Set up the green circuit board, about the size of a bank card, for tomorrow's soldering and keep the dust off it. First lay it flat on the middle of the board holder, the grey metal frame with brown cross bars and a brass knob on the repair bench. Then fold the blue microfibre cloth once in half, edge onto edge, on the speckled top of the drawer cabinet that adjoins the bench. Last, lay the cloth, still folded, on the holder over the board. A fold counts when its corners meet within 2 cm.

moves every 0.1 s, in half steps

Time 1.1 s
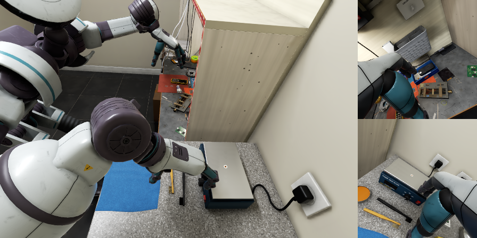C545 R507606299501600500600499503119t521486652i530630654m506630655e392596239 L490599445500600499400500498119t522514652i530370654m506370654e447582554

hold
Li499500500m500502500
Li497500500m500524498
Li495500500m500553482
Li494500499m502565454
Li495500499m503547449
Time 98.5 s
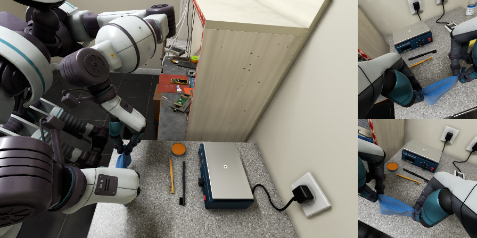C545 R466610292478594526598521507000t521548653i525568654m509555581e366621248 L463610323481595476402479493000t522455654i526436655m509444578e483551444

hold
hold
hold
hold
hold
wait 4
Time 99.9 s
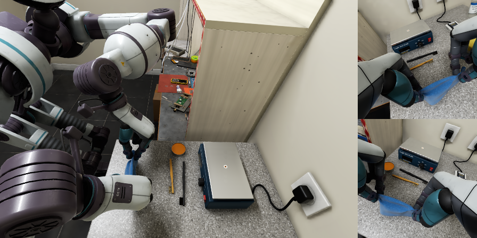C545 R474615291477594526597522507000t521548653i525568654m509555581e368618247 L471616321481595476402479493000t522455654i526436655m509444578e484555444

R533526492502502498500t501507498i501493498m500500498 L533524492e502512502
R533524490t501509497i501492497 L533524492e500506498
R533526490t501510497i502491497 L531526491e502514500
R529524493t501511497i502490497m500500499 L531522491e502516500
R525526493 L527526493e502518498
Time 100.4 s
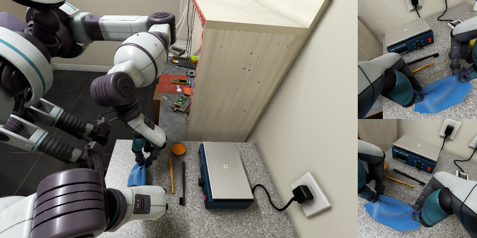C545 R482622289478594527597521507000t522548653i525567655m509555579e370617246 L479623319481595477403479494000t522455654i526436655m509444578e484559444

R527516491 L527516493
R523524493t501508498i501493498 L523522493
R523524493t501509497i501492497 L525520493
R523520491t500506498i500495498 L523518493
R515512494m500500501 L514512496
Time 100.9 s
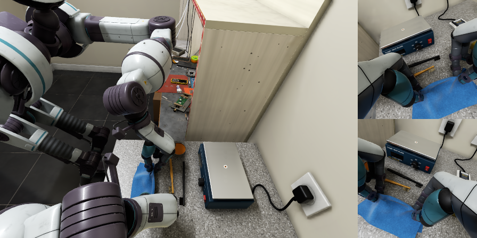C545 R489627287478594527598521507000t522547653i525567655m509555579e373614245 L486628317481595476402479494000t522455654i526436655m509444578e484562443

Rm500500502
R498500500i501495499 L500500500
R498500500
Rm500500501
hold
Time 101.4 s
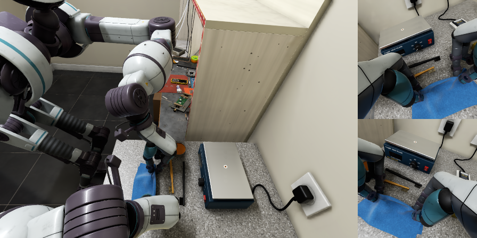C545 R490628286478594527598521506000t521547653i525567655m509555581e373614245 L487628317481595476402479493000t522455654i526436655m509444578e484562443

hold
hold
Rt500502499i500499499m500499503
Rt500495500i499507500m500499507
Rt500489500i498512500m500499510
Rt500489500i498512500m499500508
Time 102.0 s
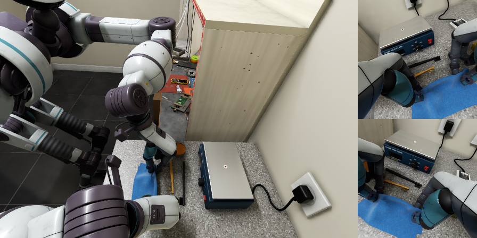C545 R490628286478594527598521506004t521540653i524576655m509554590e373614245 L487628317481595476402479493000t522455654i526436655m509444578e484562443

Rt500493500
hold
Ri500501500
R502500500
hold
R504500502
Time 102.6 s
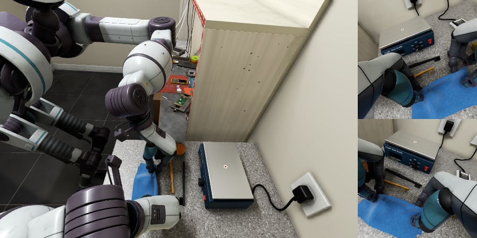C545 R490628286478594527598521506011t521536653i523580655m508554593e373614245 L487628317481595476402479493000t522455654i526436655m509444578e484562443

R506500501
R508500501
R508500499
R506498499
R506484499
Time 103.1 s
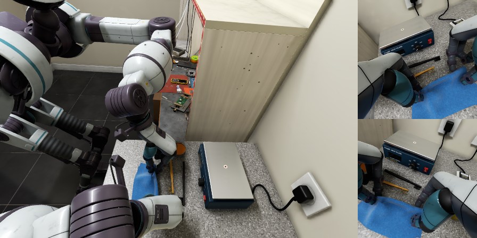C545 R491628287478594526598521506011t521536653i523580655m508554593e374612244 L487628317481595476402479493000t522455654i526436655m509444578e484562443

R504466500
R498456500
R490456499
R469470495
R449486492
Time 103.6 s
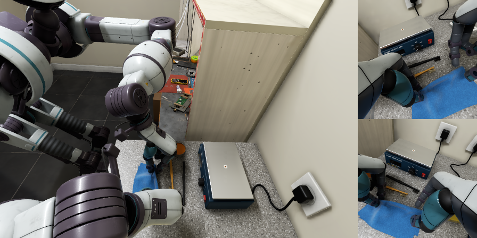C545 R489618286479594526598520506011t521536653i523580655m508554593e375610243 L487628317481595476402479494000t522455654i526436655m509444578e484562443

R434498489
R432500489
R432502489
R435504491
R451512493
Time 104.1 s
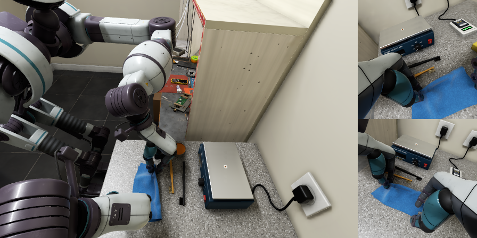C545 R472618283480594527598520506011t521536653i523580655m508554593e364625250 L487628317481595476402479494000t522455654i526436655m509444578e484562443

R471522495
R488518497
R496508500498498502500
hold
R500500500
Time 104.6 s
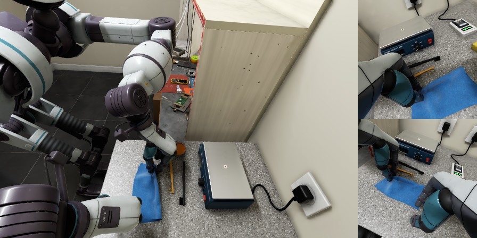C545 R468621283478594526598521507011t521536653i523580655m508554593e361628252 L487628317481595476402479494000t522455654i526436655m509444578e484562443

R502502500
R502512500
R504524502
R502530502
R500530500
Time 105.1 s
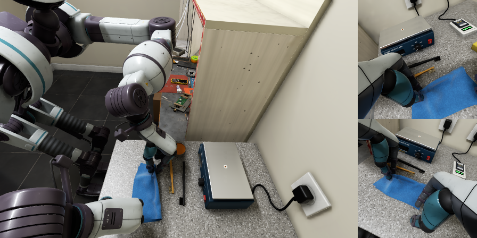C545 R469625283478594526598521507011t521536653i523580655m508554593e360630252 L487628317481595476402479493000t522455654i526436655m509444578e484562443

R500522500
R500514500
R500508500
hold
R502504500
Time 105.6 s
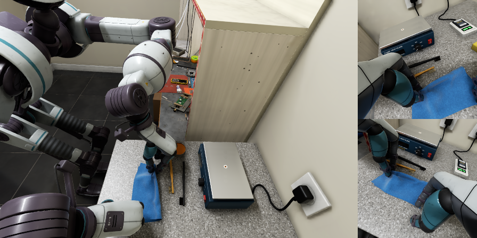C545 R469629283478594526598521507011t521536653i523580655m508554593e359631254 L487628317481595476402479493000t522455654i526436655m509444578e484562443

R504504498
R506502497
R508502497i499503501
R510502497
R509502495i499504501
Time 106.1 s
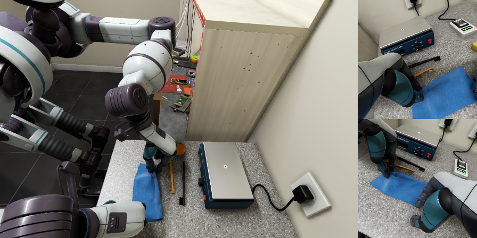C545 R470629282478594526598521507010t521536653i523578654m508554593e360631253 L487628317481595476402479493000t522455654i526436655m509444578e484562443

hold
Ri499504501
hold
Ri499504501
R502504500i499504501
R504504500i499505501
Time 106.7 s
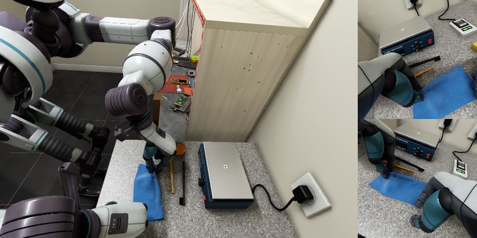C545 R471629282478594526598520507011t521536653i523579655m508554593e361630253 L487628317481595476402479493000t522455654i526436655m509444578e484562443

R508504497
R509504495
R509504495
R508504497
R510504497
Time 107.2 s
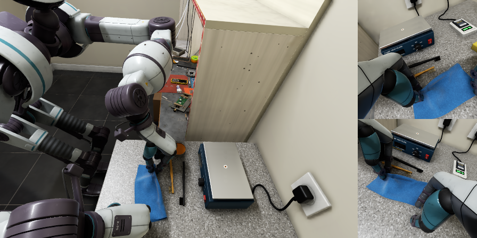C545 R473629281478594526598521507011t521536653i523579655m508554593e362629252 L487628317481595476402479493000t522455654i526436655m509444578e484562443

R509504495i499506500
R509504495
hold
Ri499505501
hold
hold
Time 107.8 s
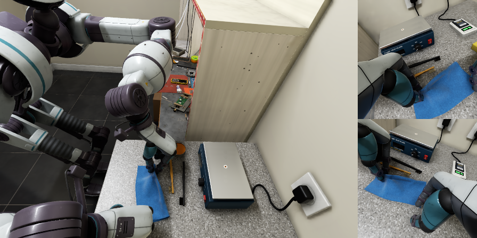C545 R474629280478594526598520507012t521536653i523581655m508554593e363628251 L487628317481595476402479494000t522455654i526436655m509444578e484562443

R502498500i499504501
R500492500
R492490501i499502501
R484494502i500498500
R480500502i500496499
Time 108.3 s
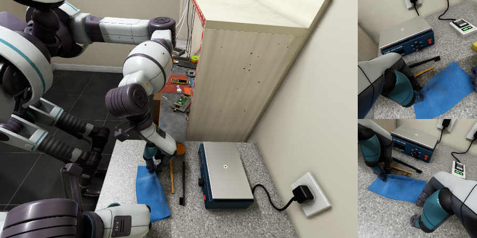C545 R472627281478594526598521507013t521536653i523584656m508554593e362628251 L487628317481595476402479493000t522455654i526436655m509444578e484562443

R482506502
R490510503i500498499
R496510502i500499500
R502508500
R506504497
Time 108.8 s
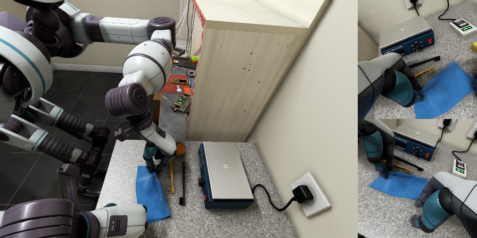C545 R471629281479594526598520507011t521536653i523580655m508554593e360630253 L487628317481595476402479494000t522455654i526436655m509444578e484562443

R508504497
R508504497
R510504497
R510504497i499503501
R510502497i499504501
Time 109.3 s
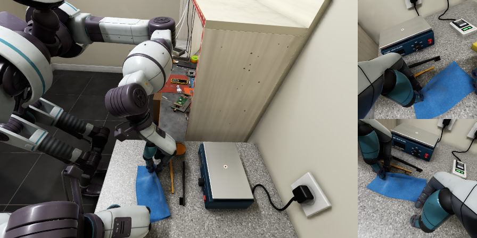C545 R473629280478594526598521507009t521536653i524577654m508554593e362629252 L487628317481595476402479493000t522455654i526436655m509444578e484562443

R510502497i499506501
Ri499506501
Ri499506501
Ri499507501
hold
Rt500498500i498509501
R498498500t500494500i498513501
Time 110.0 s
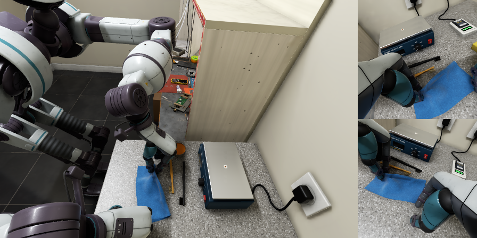C545 R474629280478594526598521507011t521535653i523579654m508554593e362628252 L487628317481595476402479493000t522455654i526436655m509444578e484562443

R496492500t500491500i497518501
R498478500t500490500i497520500
R502466500t500489500i498519499
R506466501500500498500t501489500i500508499
R508476503t500489500
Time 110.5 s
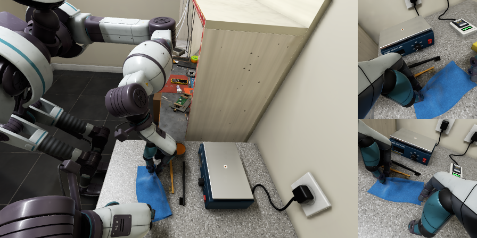C545 R474623280479594526598520507039t521520653i520605654m508554593e364626250 L487628317481595476402479493000t522455654i526436655m509444578e484562443

R510486503500498496500t500489500i501502500
R512492503499498494500t500489500i501506500
R514498502499498492500t500488500i500509500
R514500502499498492500
R514502502501498494500
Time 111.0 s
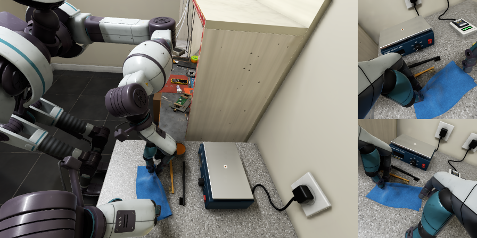C545 R477621281483595525598515508060t521503653i521613654m508554593e366625250 L487628317481595476402479493000t522455654i526436655m509444578e484562443

R515502504501498494500
R517502504499498492500
R517502504499498492500
R517500504499498492500
R514500502499498492500
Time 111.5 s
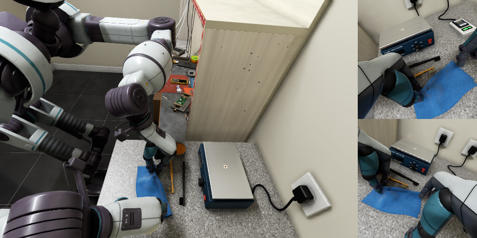C545 R482621282489596524599509510062t521502653i521614654m508554593e367626250 L487628317481595476402479493000t522455654i526436655m509444578e484562443

R514502502499498492500
R515502504499498492500
R517502504499498494500
R517502504499498494500
R516502502499498492500
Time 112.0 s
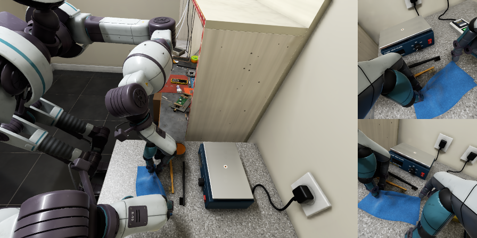C545 R486622283494597523599503512062t521502653i521614654m508554593e368627251 L487628317481595476402479493000t522455654i526436655m509444578e484562443

R515502504499498492500
R515502504499498492500
R512504503499498494500
R508506501
R504508502500500498500
